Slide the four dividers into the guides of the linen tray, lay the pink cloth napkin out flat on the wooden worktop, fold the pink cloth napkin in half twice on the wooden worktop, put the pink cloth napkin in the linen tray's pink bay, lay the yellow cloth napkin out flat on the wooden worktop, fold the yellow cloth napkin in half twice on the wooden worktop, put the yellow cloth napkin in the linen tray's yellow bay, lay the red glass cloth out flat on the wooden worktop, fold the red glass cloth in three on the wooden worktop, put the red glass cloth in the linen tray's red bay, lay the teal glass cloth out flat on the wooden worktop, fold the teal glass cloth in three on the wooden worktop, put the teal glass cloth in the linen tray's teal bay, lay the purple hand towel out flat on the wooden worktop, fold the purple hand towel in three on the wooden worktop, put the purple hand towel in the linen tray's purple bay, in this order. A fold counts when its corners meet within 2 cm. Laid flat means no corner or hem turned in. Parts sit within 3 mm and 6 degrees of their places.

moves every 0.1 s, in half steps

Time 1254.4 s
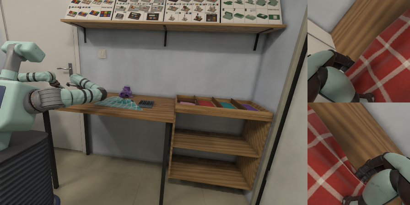C515 R352581565501600499515501599033t513518604i518562605m504564605e409555502 L300581573499600499485499401038t513482604i518428605m503434605e225543524

Rt500499500 Lm500502500
hold
Ri500499501m500499500
Lt500501500
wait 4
R500498498
L500498498t500501500
R499498494t500497500i500503500m500503500 L500498502t500504501i500499500m500497501
R499500492t500491500i500509500m500508500 L500498504t500505501i500502500
R499500492t500487500i500512500m500511500 L501498506t500512500i500498500m500491500
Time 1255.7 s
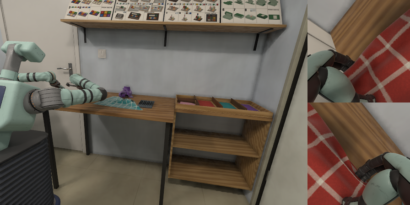C515 R352581565501600499515501599036t513516604i518564606m504565605e409555501 L300581574499600499485499401041t513485604i518428605m503434605e226543524

R499498492t500487500i500511499m500509500 L501498506t500506500i500503500m500497500
Rt500489500i500510499 L501498506t500511500i500497500m500494500
Rt500492500i500508499m500504500 L503498506t500515499i500492500m500490500
Ri500503500 Lt500519498i500488500m500487500
Ri500499500 Lt500517498i500491500
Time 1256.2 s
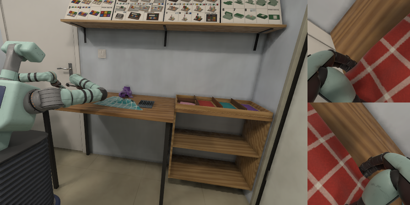C515 R352581564501600499515501599064t513500604i518578605m504575605e409555501 L300581576499600499485499401071t513504604i518420606m503420606e227543525

Rt500499500i500497501m499503501 Lt500511498
Rt500504500i500496500m500499500 Lt500499501
Rt500510501i500494501m500497500 Lt500493502
Rt501515500i500492500m500495499
Rt501511500m500495500 Lt500497501i500503500m500502500
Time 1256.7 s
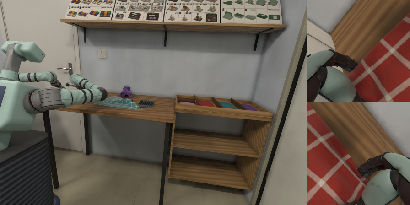C515 R352581564501600499515501599053t513507605i518572606m504573605e409555501 L300581576499600499485499401079t513508604i518416605m503416606e227543525

Rt500506500m500496500 Lt500494502i500506501m500504500
Rt500503500i500496500m500495500 Lt500491502i500508501m500505500
Ri500497500 Lt500493502i500505501
Rt500501500m500497500 Lt500497501i500501500m500501500
Rt500501500m500497501 Lt500499500
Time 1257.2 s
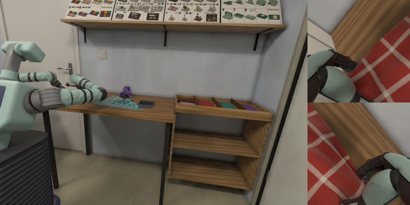C515 R352581564501600499515501599042t513512605i517566605m504566605e409555501 L300581576499600499485499401068t513502606i518423606m503421606e227543525

Lt500501500
Ri500499500m500498500 Li500499500
Lt500502500m500499500
Ri500499500 L500498498502500498500i500498499
L500498498504498498500
L500496496504498500500t500501500
L500496496504500500500
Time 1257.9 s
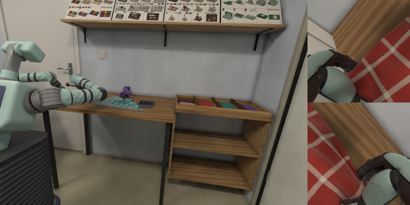C515 R352581564501600499515501599040t513511605i517565605m504564605e409555501 L300581576500600500486500401071t512505605i518421605m503420606e226543525

L500496496504500500500
L500496496504500500500
L500496496504500500500
L499498494i500499500m500499500
L499498494502500500500t500497500
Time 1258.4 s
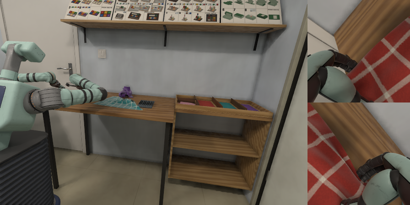C515 R352581564501600499515501599041t513511605i517565605m504564605e409555501 L300580575500600504486504401072t513505605i518420605m503420606e225543524

L499498494t500499500i500502500m500501499
L499498492m500501500
L501498492i500503500m500501500
L501498494t500499500i500502500m500501500
hold
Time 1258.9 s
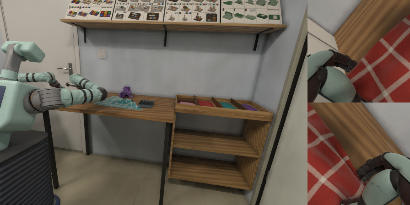C515 R352581564501600499515501599040t513512605i517565605m504564605e409555501 L300580574501600504486504401068t512503605i518423605m503420605e225543524

Li500501500m500502500
Li500501500
Lt501499500
L500498496i500501500m500501500
L499500492i500501500
L499500492498500500500t500499500i500502500m500501500
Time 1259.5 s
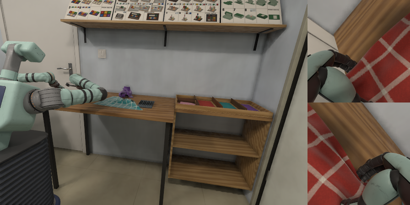C515 R352581564501600499515501599040t513512605i517565605m504564605e409555501 L300581573500600504485504401064t512501605i518424605m503423605e224543524

L500500496496500500500t500499500m500501500
L500500498496500500500
L500500498494500501500t500499500i500501500m500501500
L500500498494500501500
L500502498496500500500i500501500m500502500
